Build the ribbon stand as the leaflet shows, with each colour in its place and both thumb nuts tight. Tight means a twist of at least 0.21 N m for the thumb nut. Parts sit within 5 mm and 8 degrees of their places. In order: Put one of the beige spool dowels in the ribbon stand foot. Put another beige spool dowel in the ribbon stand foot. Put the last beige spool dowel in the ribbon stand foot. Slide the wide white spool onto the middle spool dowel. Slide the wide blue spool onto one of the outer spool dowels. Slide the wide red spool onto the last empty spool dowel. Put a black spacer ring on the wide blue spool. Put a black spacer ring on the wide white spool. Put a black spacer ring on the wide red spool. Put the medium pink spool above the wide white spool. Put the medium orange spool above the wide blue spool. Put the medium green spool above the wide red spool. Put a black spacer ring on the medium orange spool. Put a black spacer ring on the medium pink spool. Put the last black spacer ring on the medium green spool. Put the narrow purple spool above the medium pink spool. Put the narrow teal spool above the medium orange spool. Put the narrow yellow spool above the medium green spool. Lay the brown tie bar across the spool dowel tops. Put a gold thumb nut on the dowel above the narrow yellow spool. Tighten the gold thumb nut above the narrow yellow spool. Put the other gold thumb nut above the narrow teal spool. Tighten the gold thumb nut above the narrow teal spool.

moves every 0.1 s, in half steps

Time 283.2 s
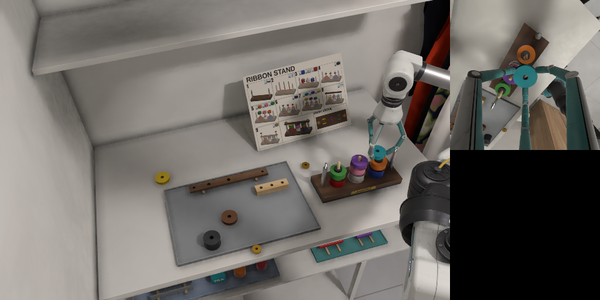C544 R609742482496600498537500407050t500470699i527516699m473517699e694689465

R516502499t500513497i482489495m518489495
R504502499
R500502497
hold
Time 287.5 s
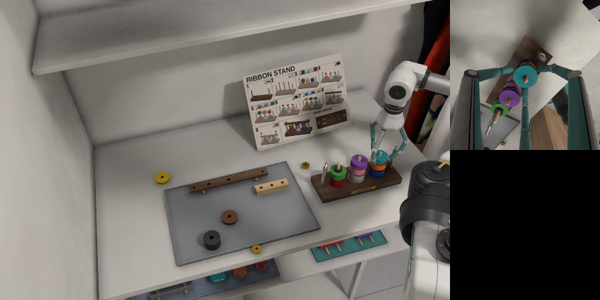C544 R615755490496600498537500407064t500461699i534519699m467520699e699688458

hold
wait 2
R500494497
R500486497
R499458499
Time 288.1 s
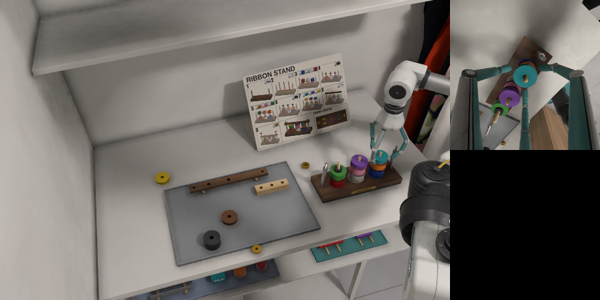C544 R615755490496600498537500407069t500459699i536520699m465521699e699688458

R493430501t500497500i503502500m497501500e488490516
R471412515e471470539
R444414531500498500500e454458563
R418450549
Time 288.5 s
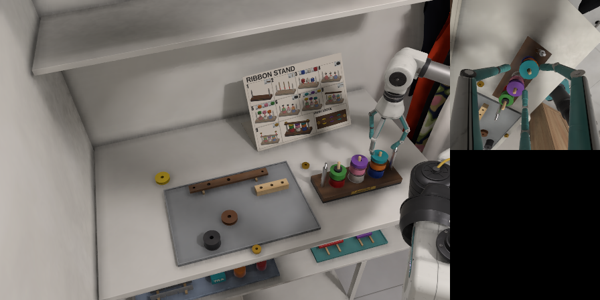C544 R612743492496600499537500407075t500456699i538522699m462522699e695684463

R405492555
R412522552
R431532540500500500500
R459524523
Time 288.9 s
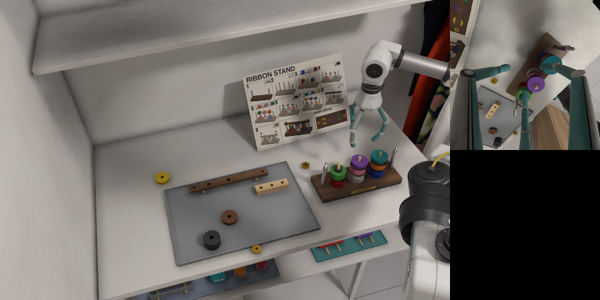C544 R598743501497600498538499407075t500456699i538522699m462522699e683682477

hold
R494502500
hold
hold
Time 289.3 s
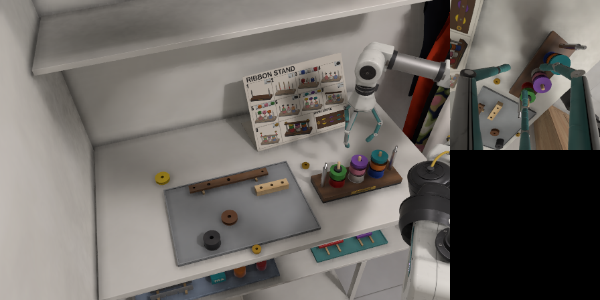C544 R595745502497600498538499407075t500456699i538522699m462522699e681682479

B501500504
B505499515
B510499530
B515498545
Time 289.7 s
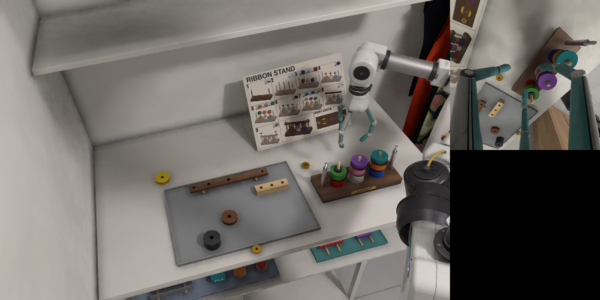C544 R590745502496600498540500408075t500456699i538522699m462522699e674682483

B519498558
B522498567
B524498572
B524498572
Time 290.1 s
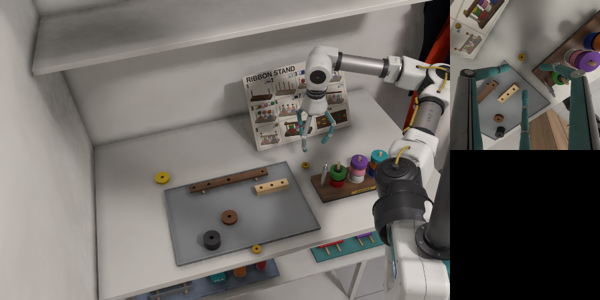C544 R558745501497600497555499417075t500456699i538522699m462522699e642682497

B523499568
B520499560
B516498549
B511498534
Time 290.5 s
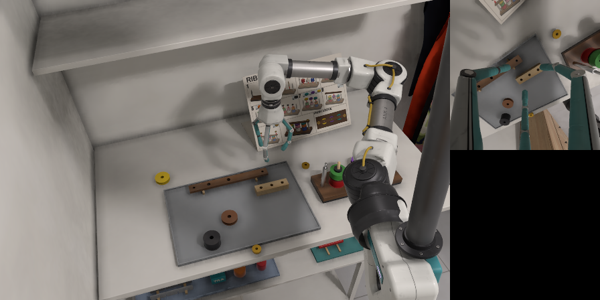C544 R521745491498600497571499430075t500456699i538522699m462522699e609682504

B506499518
hold
hold
hold
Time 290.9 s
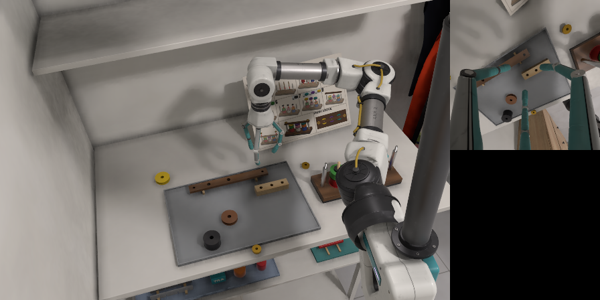C544 R515745489498600497573499432075t500456699i538522699m462522699e603682505

hold
R471508502
R439518506
R401530511
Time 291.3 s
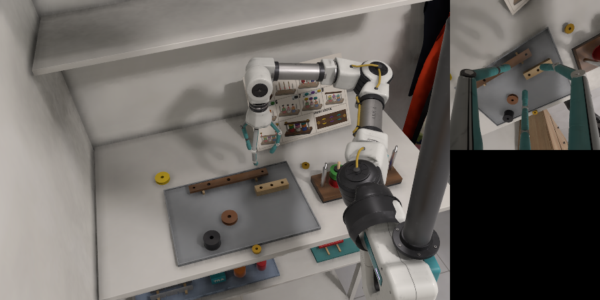C544 R512746490497600497573500432075t500456699i538522699m462522699e599683506

R379538513
R370540514
R368540512
R368540512
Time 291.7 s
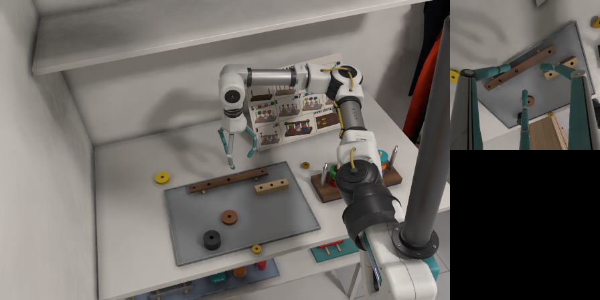C544 R491753492498600496573499432075t500456699i538522699m462522699e578689510

R368540512
R368542512
R369542514
R369542514e371550474
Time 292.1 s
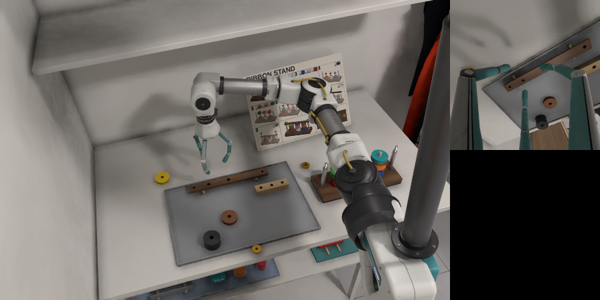C544 R472760494498600496573498432075t500456699i538522699m462522699e556699509

R367540515
R366540513
R366540513
R368540512
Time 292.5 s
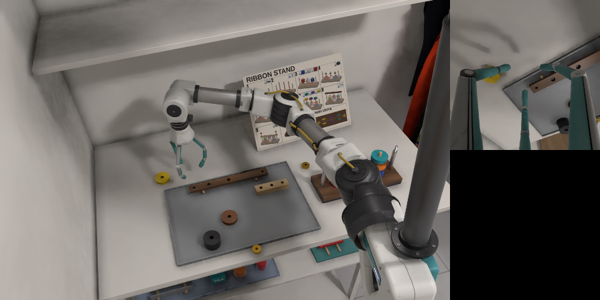C544 R447768497499600496573498432075t500456699i538522699m462522699e535706502

R372536513
R390530510
R413522509
R445512506
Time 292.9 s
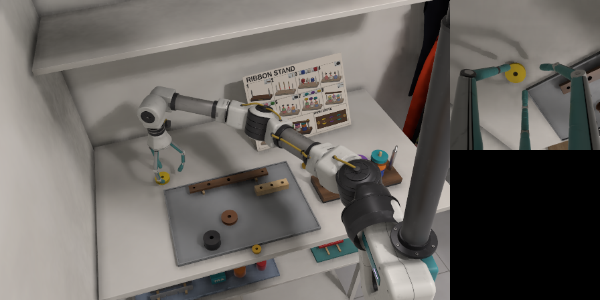C544 R427774499499600496573498432075t500456699i538522699m462522699e515708491

R468504503
R486502502
hold
R499498498
